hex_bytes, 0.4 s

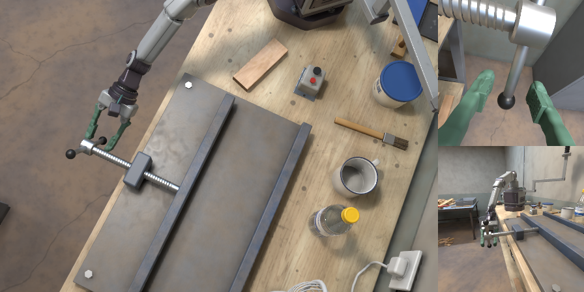R -229 1063 298, -46 52 -72, -86 -5 51, 41. Camera 1949, 6 96 26, 100 -6 0

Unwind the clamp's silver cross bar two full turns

B6282B6687EC94F82F97C
